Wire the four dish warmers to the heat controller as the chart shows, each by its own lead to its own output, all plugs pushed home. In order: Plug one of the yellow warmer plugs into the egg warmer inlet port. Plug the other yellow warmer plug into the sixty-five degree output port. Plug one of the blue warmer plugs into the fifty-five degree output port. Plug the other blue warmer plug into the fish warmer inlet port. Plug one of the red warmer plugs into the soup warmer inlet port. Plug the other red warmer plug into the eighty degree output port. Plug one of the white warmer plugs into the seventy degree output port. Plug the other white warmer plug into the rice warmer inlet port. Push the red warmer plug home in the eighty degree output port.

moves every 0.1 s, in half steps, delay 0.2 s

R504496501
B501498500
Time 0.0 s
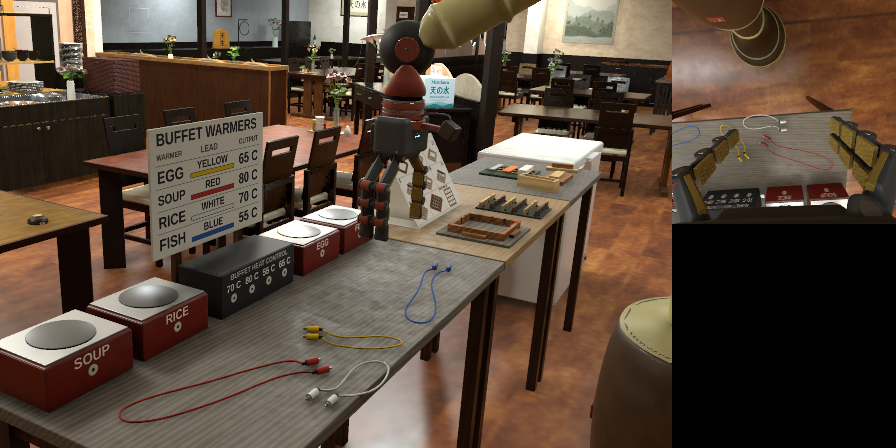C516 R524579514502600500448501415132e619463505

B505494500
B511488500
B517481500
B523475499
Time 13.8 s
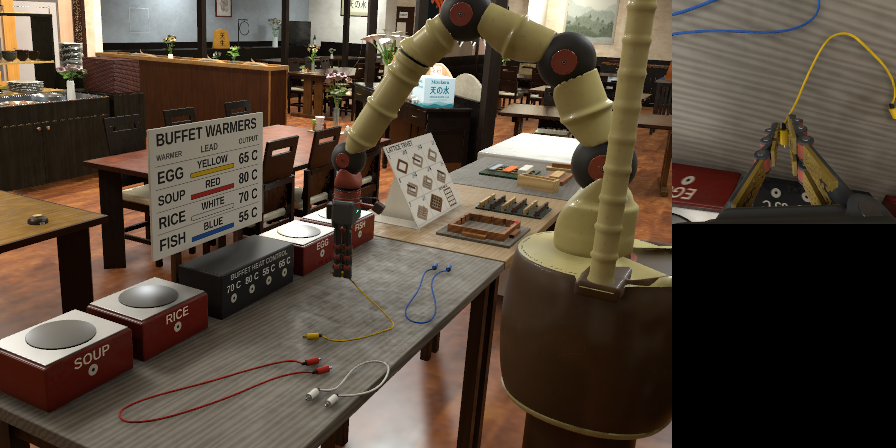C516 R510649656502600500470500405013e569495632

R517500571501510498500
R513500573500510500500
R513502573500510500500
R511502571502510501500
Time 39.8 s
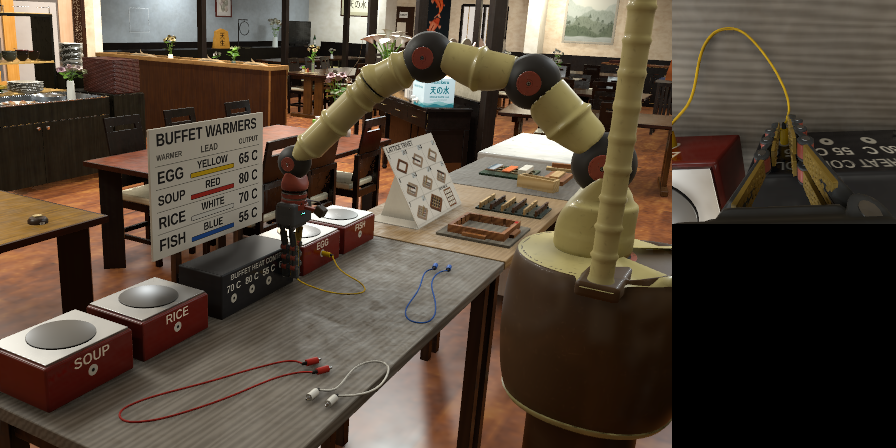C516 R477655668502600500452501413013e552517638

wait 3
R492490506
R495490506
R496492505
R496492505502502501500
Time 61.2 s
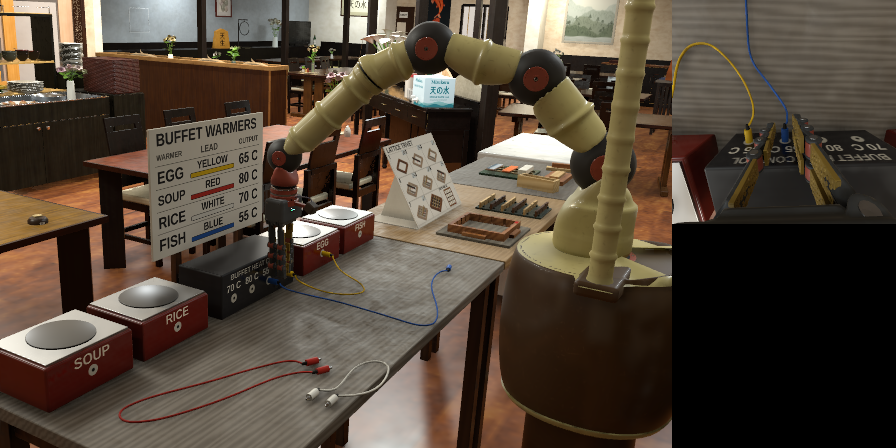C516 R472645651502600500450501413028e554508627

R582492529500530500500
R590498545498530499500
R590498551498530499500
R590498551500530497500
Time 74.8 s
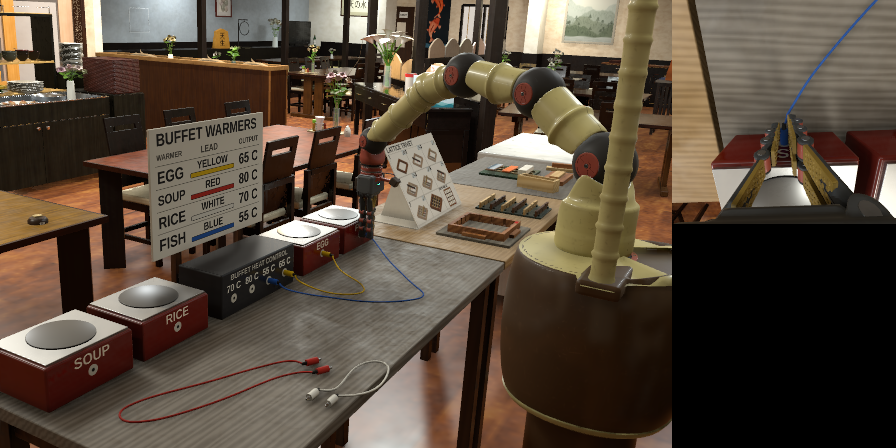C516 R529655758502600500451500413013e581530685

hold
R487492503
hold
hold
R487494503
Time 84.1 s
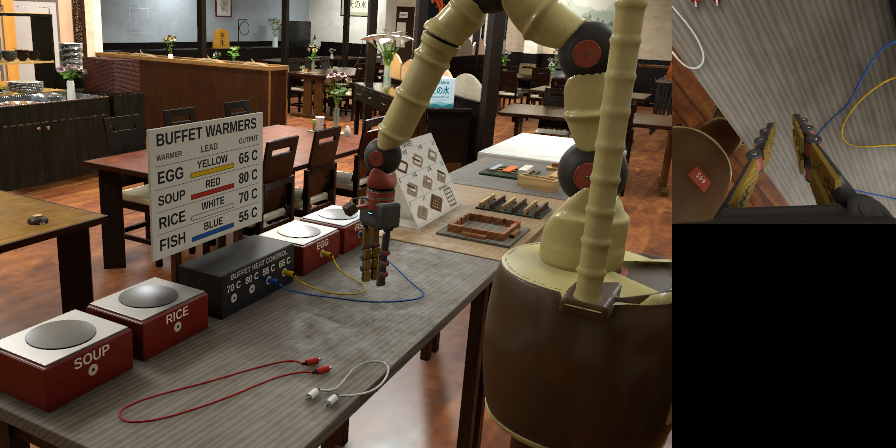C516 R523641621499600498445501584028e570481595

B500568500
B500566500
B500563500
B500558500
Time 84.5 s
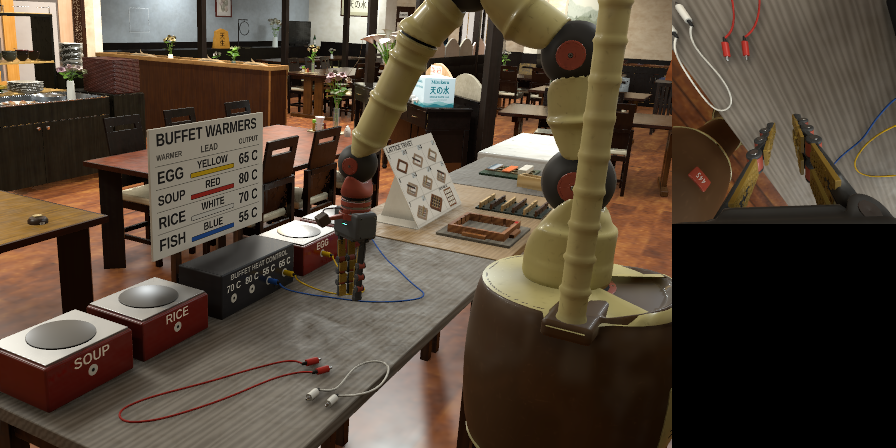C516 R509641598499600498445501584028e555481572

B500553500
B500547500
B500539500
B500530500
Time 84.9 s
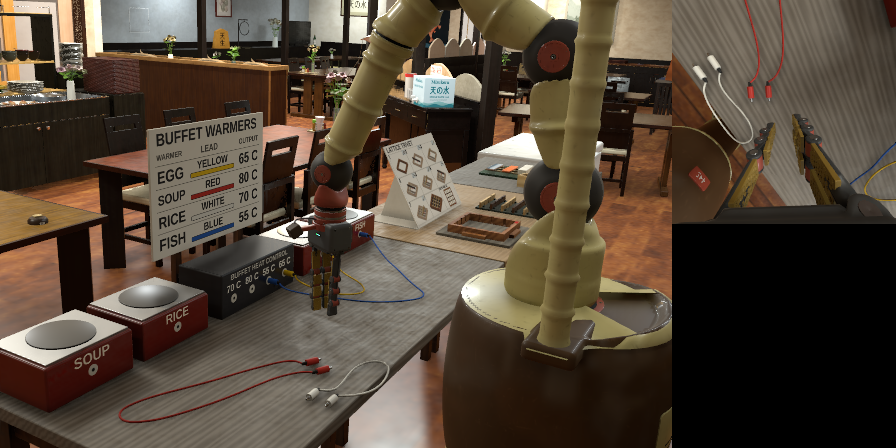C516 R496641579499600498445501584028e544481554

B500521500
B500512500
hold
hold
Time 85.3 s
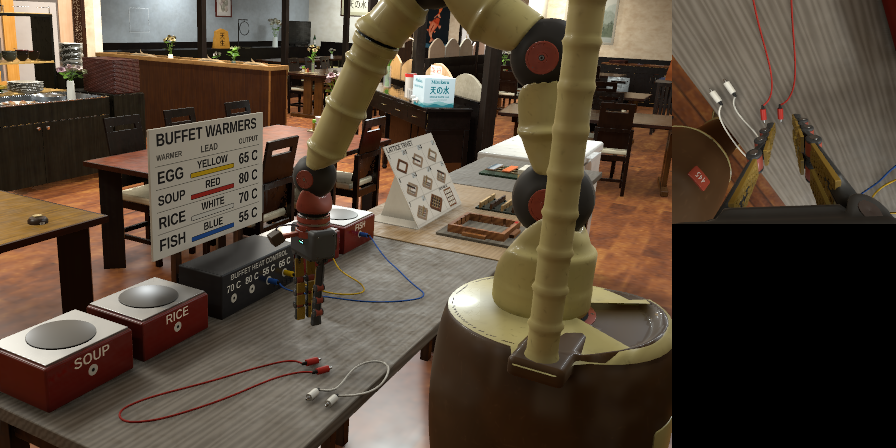C516 R490641570499600498445501584028e539481546

hold
hold
hold
R501500498
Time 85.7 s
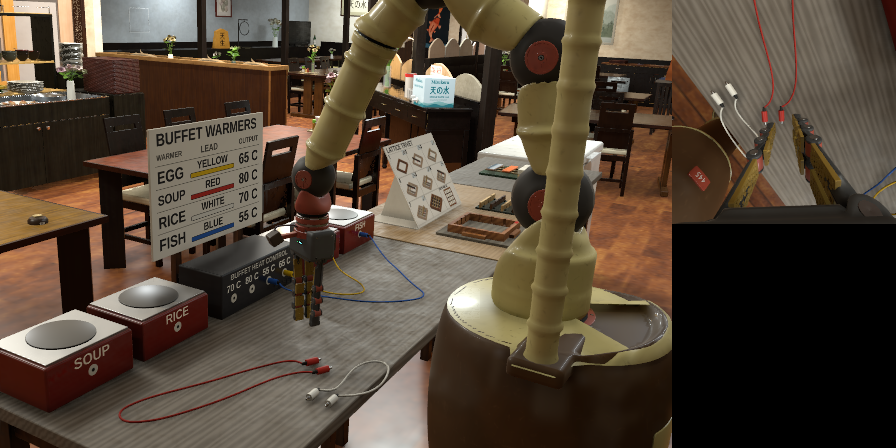C516 R490641570499600498445501584028e538481546

R503502500
R503508500
R504510498
R504518498
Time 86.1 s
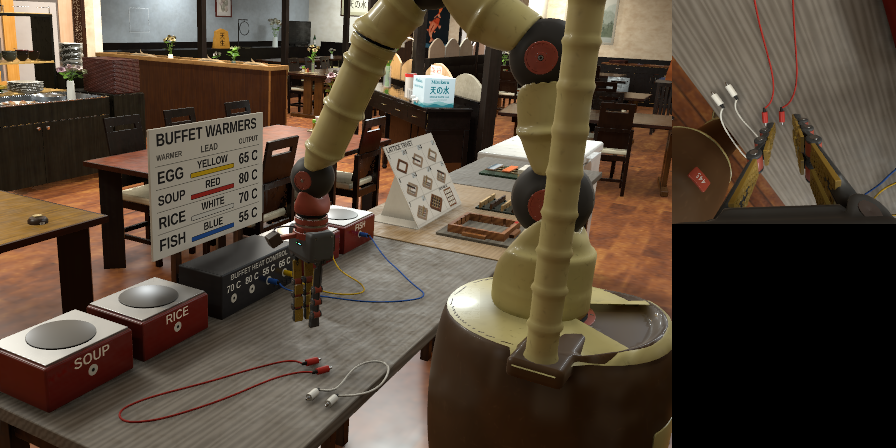C516 R490642569499600498445501584028e538481546

R504524498
R503532497
R503536497
R504540495
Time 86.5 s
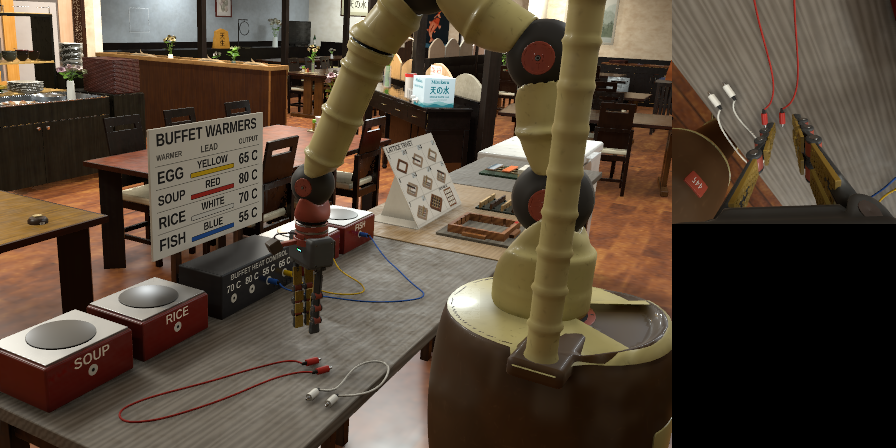C516 R490646569499600498445502584028e534485547

R505544497
R504542498
R503538500502500501500
R503530500
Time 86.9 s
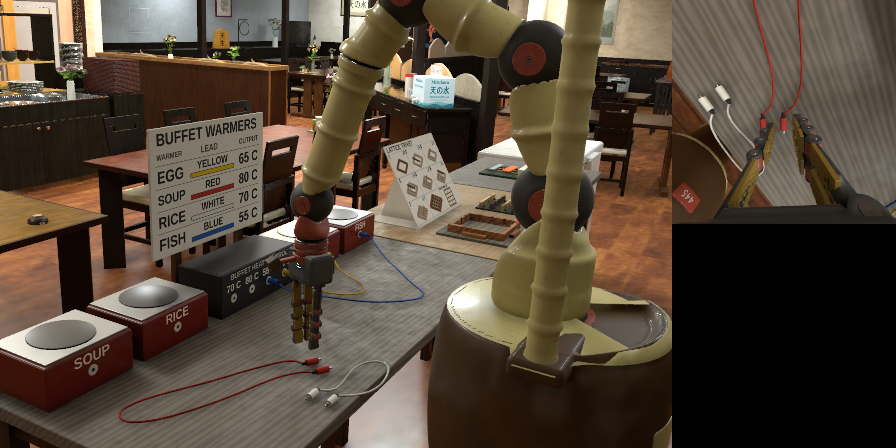C516 R490655568500600498445502584028e529491550

R504526498
R503520500
R502516501
R502510501
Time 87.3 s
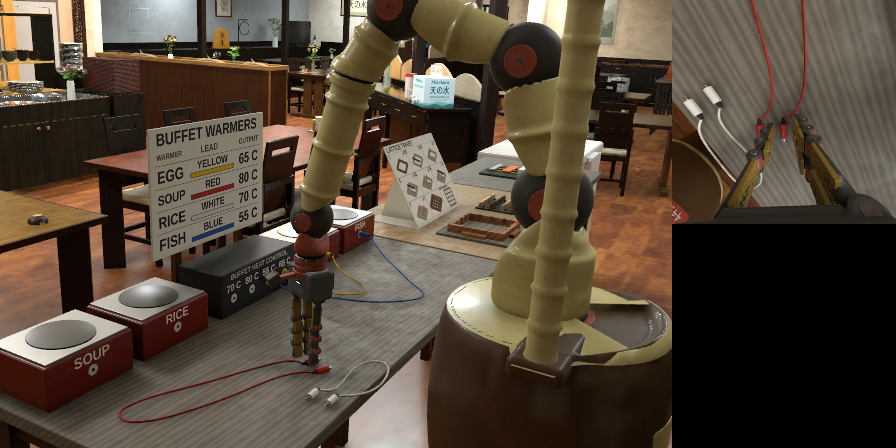C516 R491662568499600498445501584028e525495551

R502506501
hold
hold
R504502498498500499472
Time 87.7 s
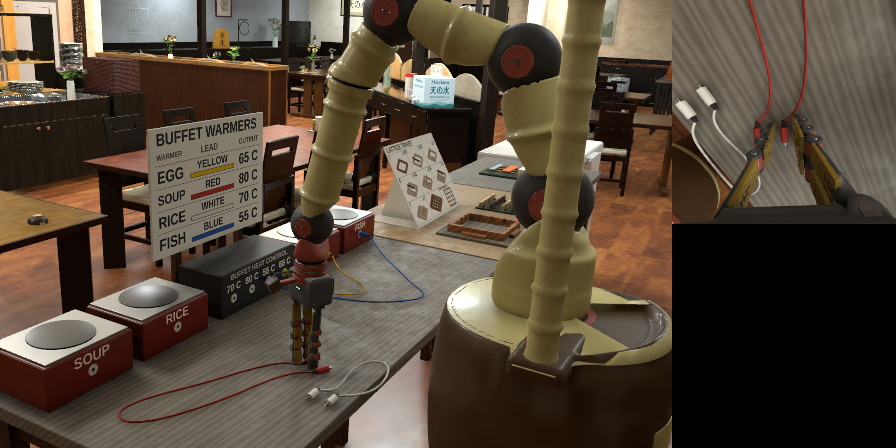C516 R490664569499600499445500584028e525496551

hold
R505502497
hold
hold
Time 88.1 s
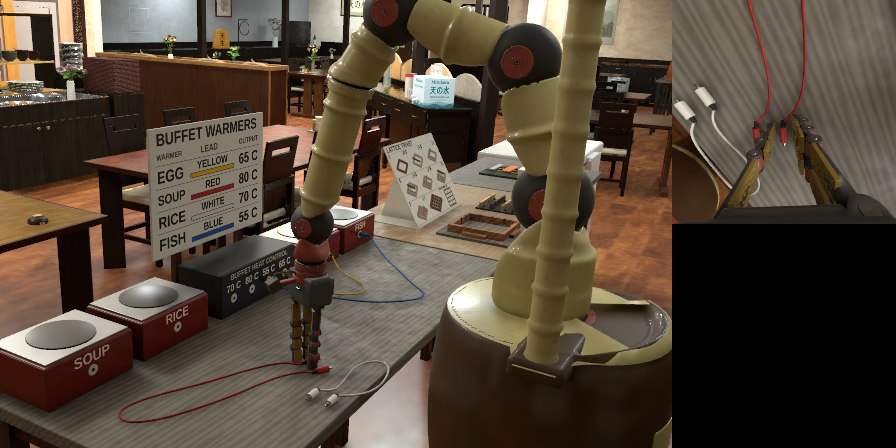C516 R490664569499600498446500584027e525496552

hold
hold
hold
hold
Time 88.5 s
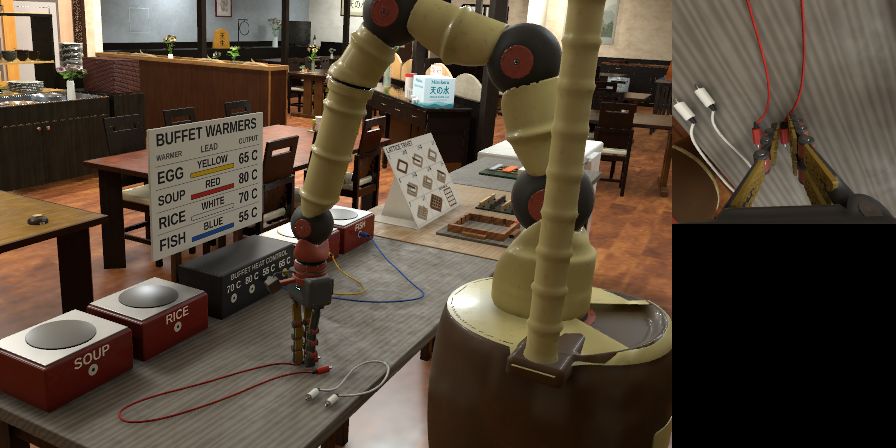C516 R490664569498600499446500584013e525496551

hold
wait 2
R508500496
R507494495
R505486497
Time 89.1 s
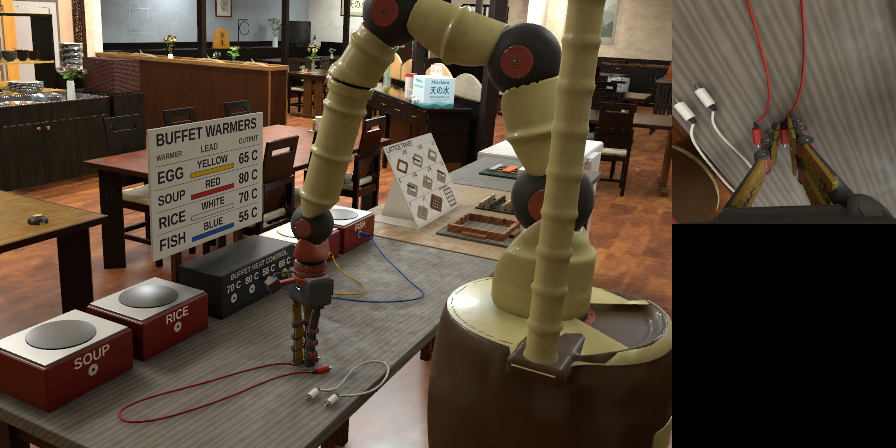C516 R490664569498600499446500584012e525496551

R503478497500498500500
R497468497500494500500
R492464494500490500500
R480458489500484500500
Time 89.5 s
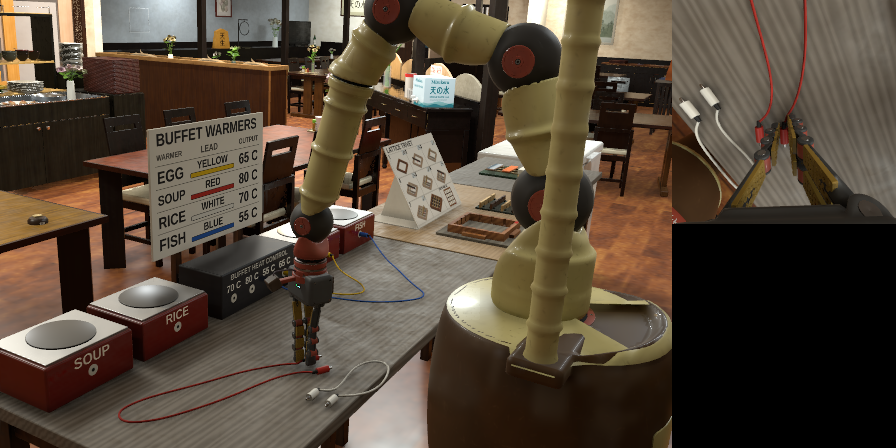C516 R490661568499600498445501583012e527493550

R476460483500480500500
R467462478500472500500
R462468474498468499500
R458472473498464499500
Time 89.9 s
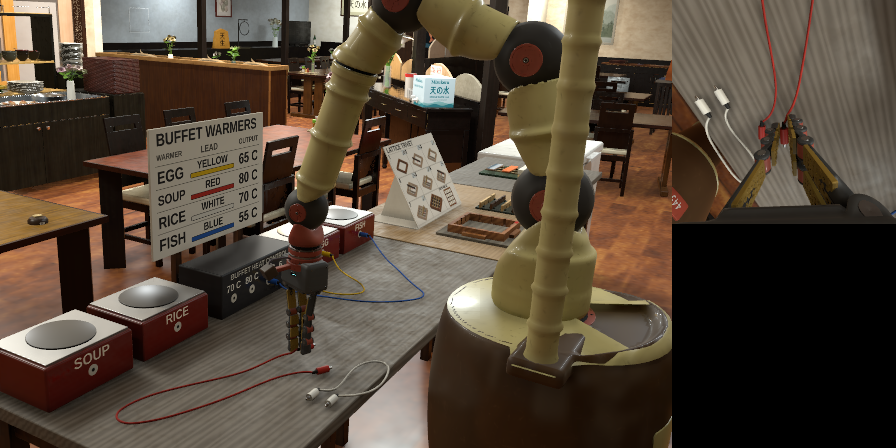C516 R486654565499600499435501576012e528489546

R455478473500464500500
R458482473499462502500
R458486473499462502500
R456488472499462502500
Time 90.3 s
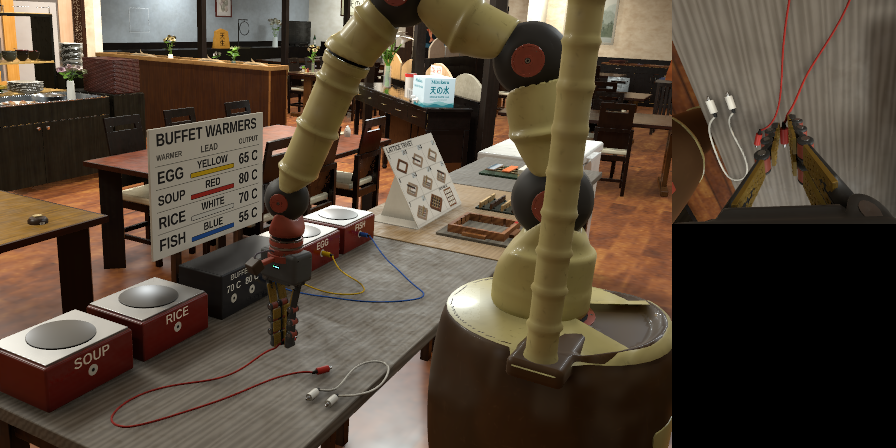C516 R476649559500600499419501558012e526488541

R456490472500464500500
R456494472500464500500
R458498473499464502500
R458498473499462502500
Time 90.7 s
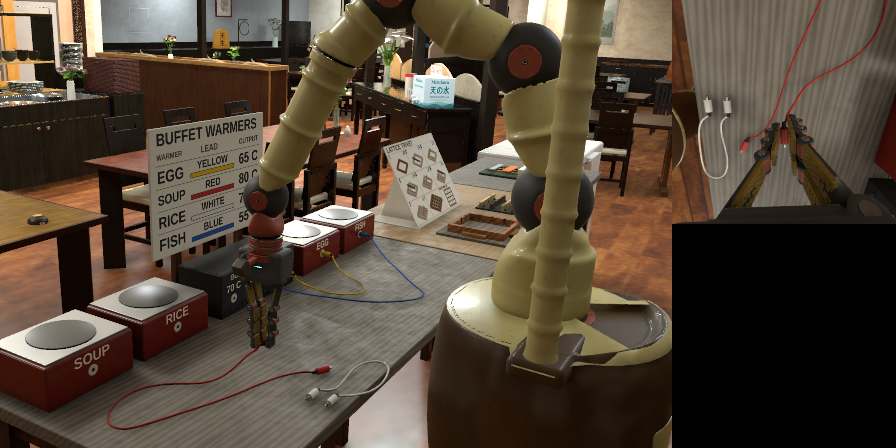C516 R467647554501600499406501535012e522490538

R458498473499462502500
R459500474500462500500
R458502476500464500500
R456502474499464502500
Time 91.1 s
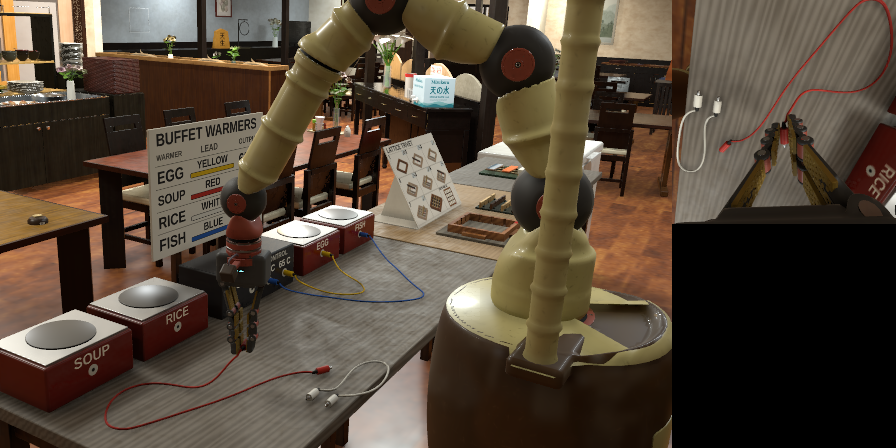C516 R458648548501600499400501509012e518493535

R456502474499464502500
R456500474499462502500
R456500474499462502500
R456498474499462502500
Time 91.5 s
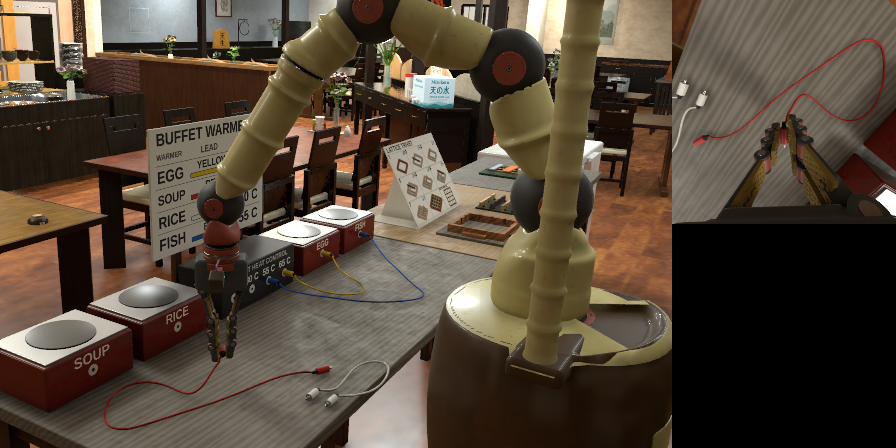C516 R448649542502600499401502484012e513496532

R456498474499464502500
R451500475502464501500
R451504475500464500500
R449506474499462502500
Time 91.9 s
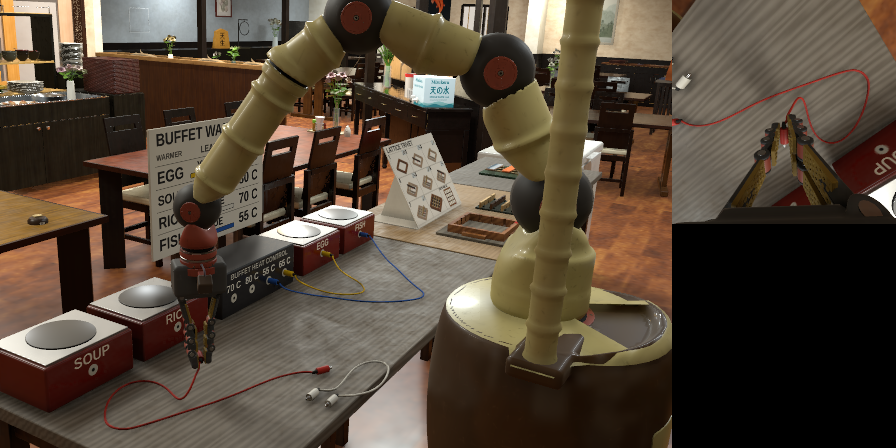C516 R439649537502600499409501459012e508501529

R449506474499462502500
R451506478500462503500
R448506481500464503500
R444506483499464502500
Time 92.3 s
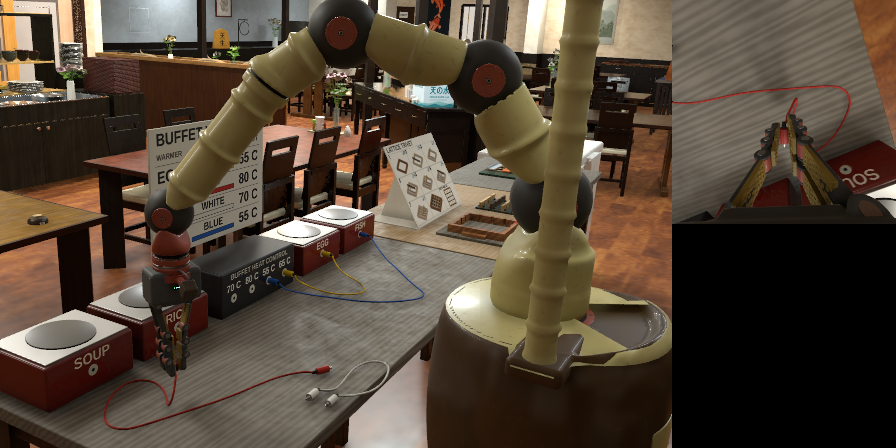C516 R428652531503600500423502437012e502507526

R442506486500466500500
R439506492499470502500
R443506497500474503500
R451504503500482503500
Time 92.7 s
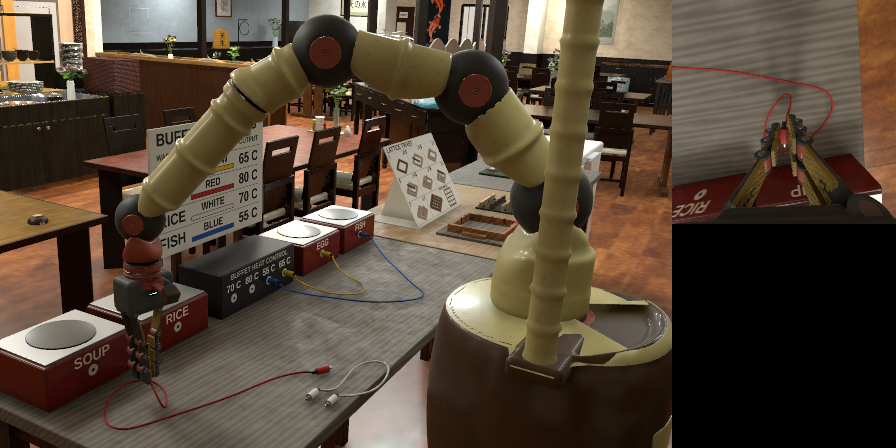C516 R416653528503600500441502420012e495515525

R461504507500486503500
R471502507
R479502506500496500500
R488498505500498500500
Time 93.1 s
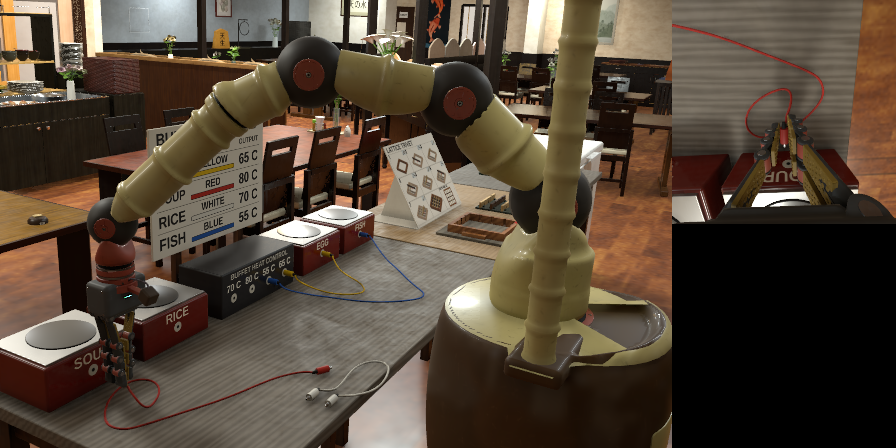C516 R406655528502600500451501413012e491521525

R493498505
hold
R503496503
hold
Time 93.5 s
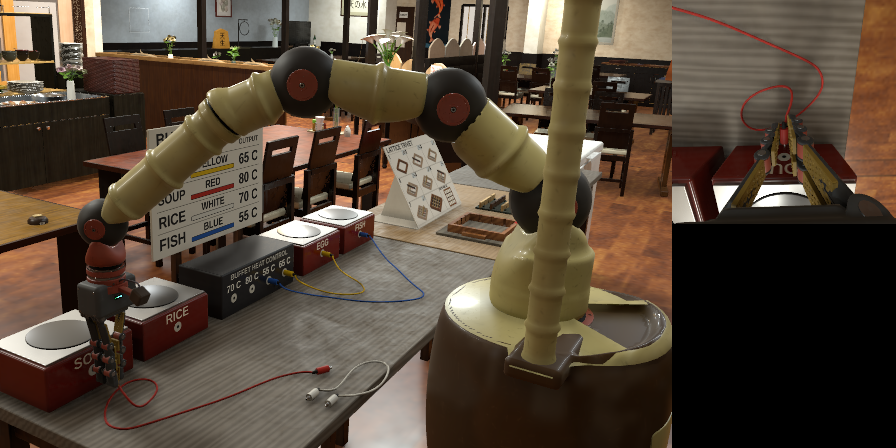C516 R404656529502600500452501412012e490524526

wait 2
R502496501
R502494501
R499492502
R497492503
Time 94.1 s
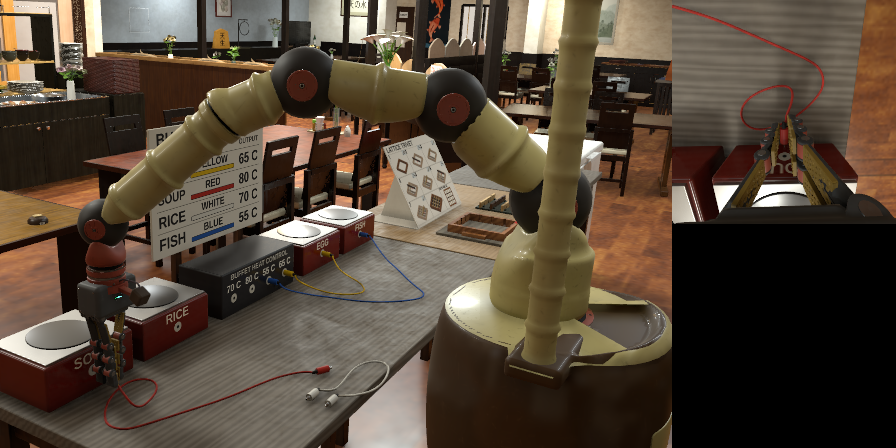C516 R403656530502600500452501412012e490524526

R495492506
R494494508500498500500
R494492508
R494494508
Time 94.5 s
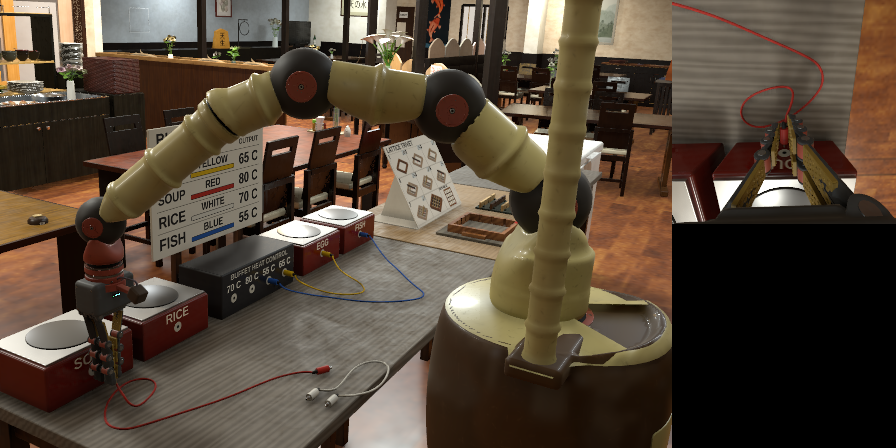C516 R402655531502600500453501412012e489524526

R494494508
R495494506
R496494505
R497494503
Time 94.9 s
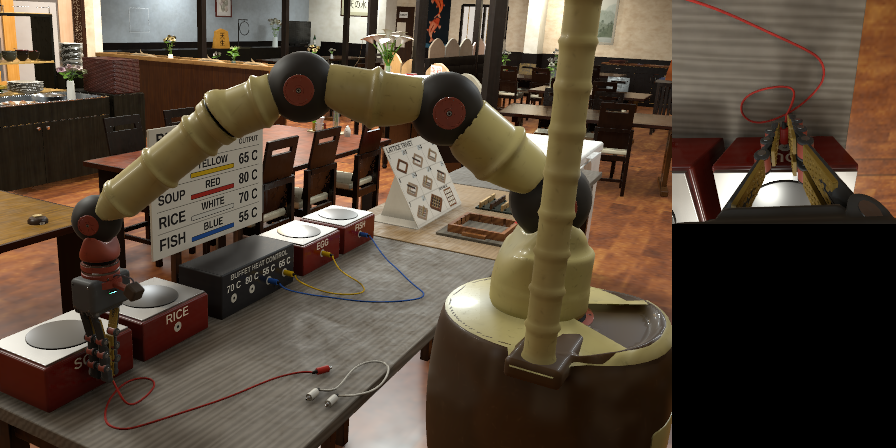C516 R400655532502600500453501412012e489526527

R496494505
hold
hold
hold
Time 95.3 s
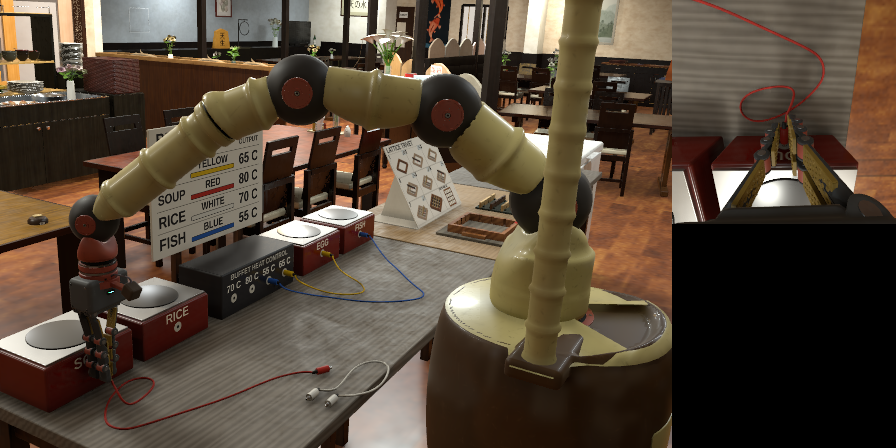C516 R400655532503600500453501412012e488527527

R501494506
R498494506
R496494507
R495494509503500503500
R492494509
R492494509
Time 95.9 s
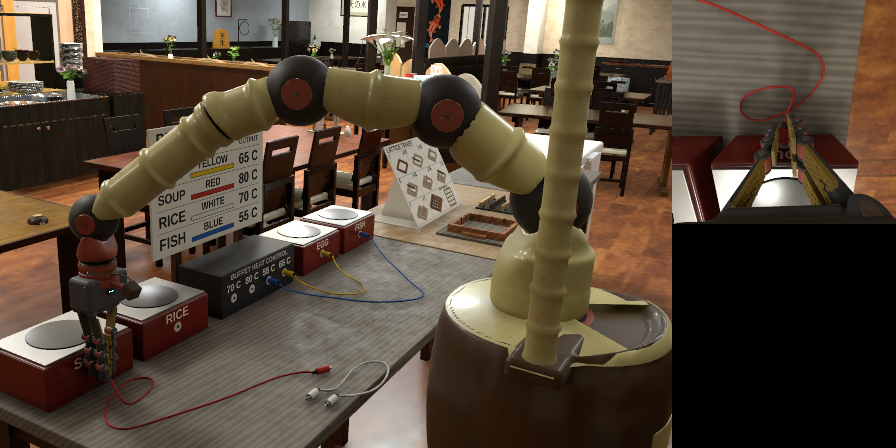C516 R399655532503600500454501411012e488527528

R490494510502502504500
R488494511
R488494511
R490494510502500504500
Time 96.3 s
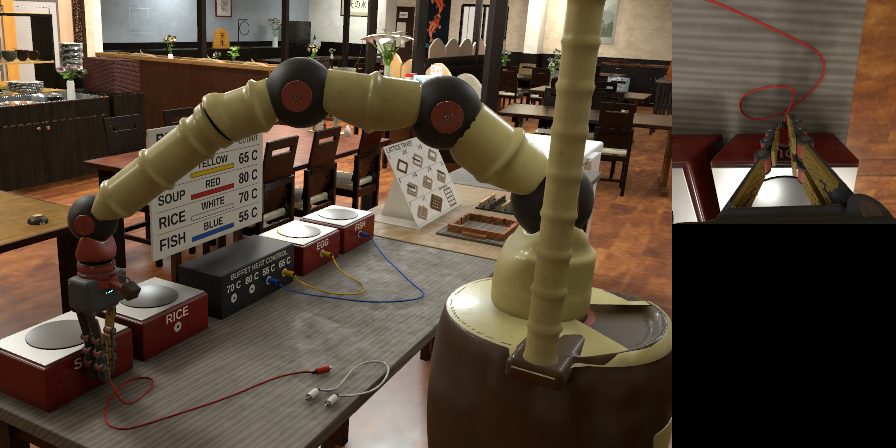C516 R398655533502600500453501412012e488528528

R488494511
R487494510
hold
hold
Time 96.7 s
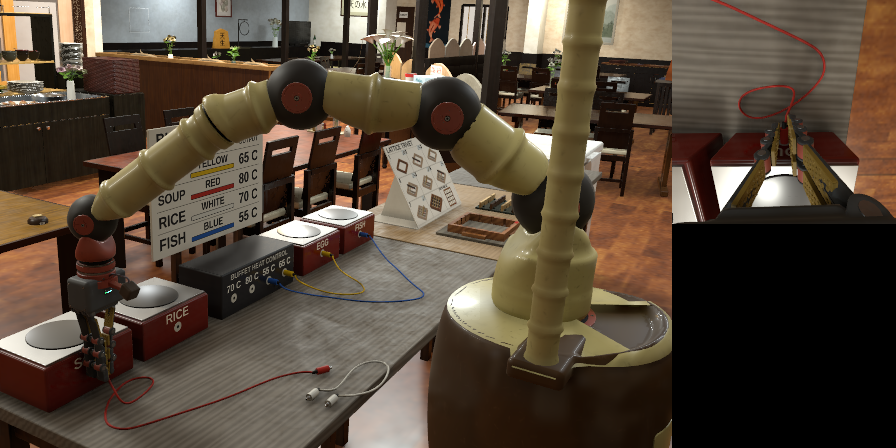C516 R398655533502600500454501411012e487529528

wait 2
R490490510
R491490508
R494492508
R496492505502500504500
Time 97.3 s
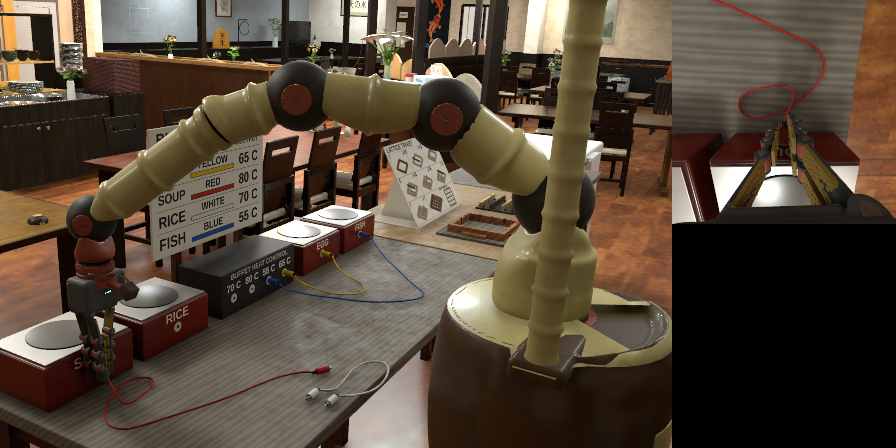C516 R398655533503600500453501412012e487529528

R497492503
R500492503
R502492504502500501500
R503492503
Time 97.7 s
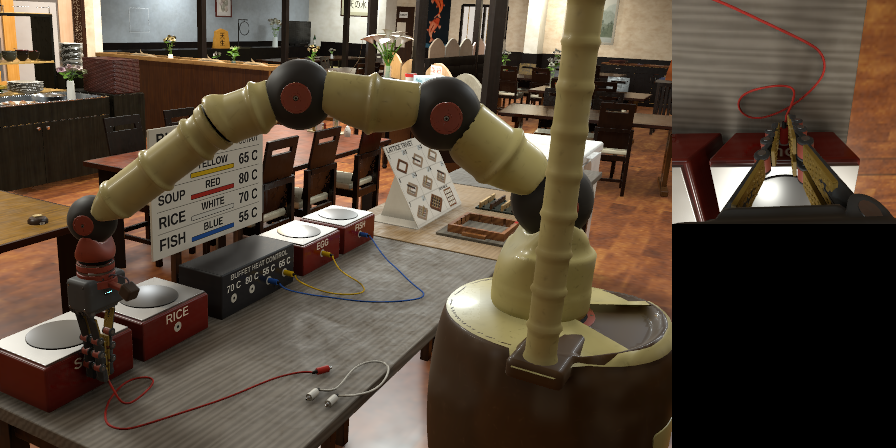C516 R398655533502600500453501412012e488528528

hold
hold
R503492503500500500515
hold
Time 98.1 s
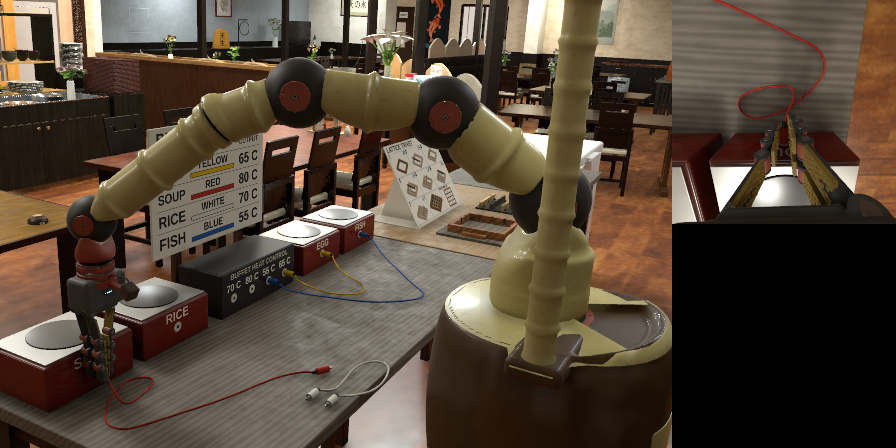C516 R398655533502600500453501412012e488528528

hold
hold
hold
hold
hold
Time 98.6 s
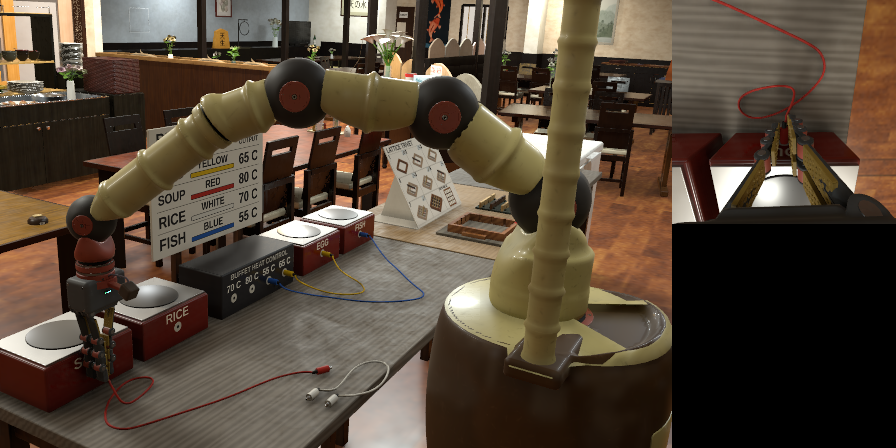C516 R398655533503600500453501411012e488528528

hold
hold
hold
hold
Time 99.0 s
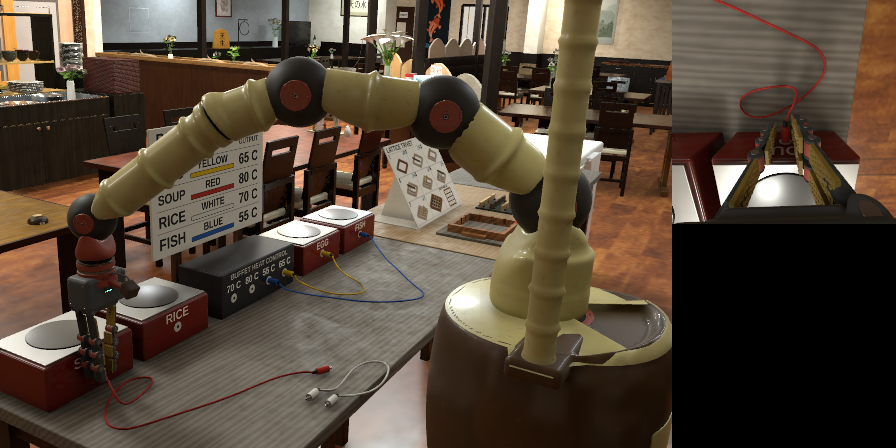C516 R398655533502600500453501412028e488528528

hold
hold
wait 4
R506490499
R507484498
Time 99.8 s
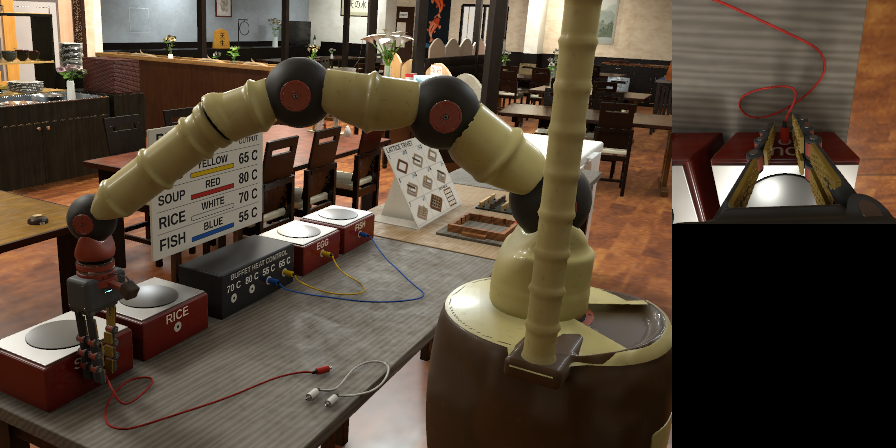C516 R398655533502600500453502412028e488528528

R508472496
R512464495500502500500
R516456493500504500500
R523450491500508500500
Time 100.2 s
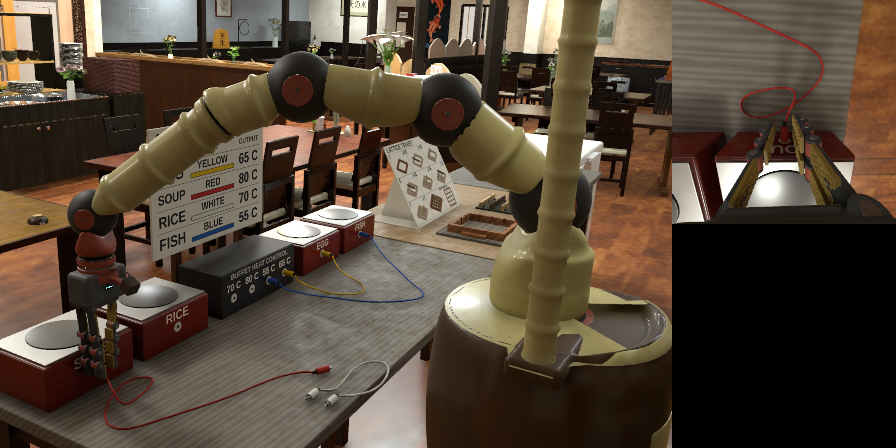C516 R399651532502600500453501412028e489524527

R540450486500516500500
R555458486500526500500
R566474495500534500500
R569488505500538500500
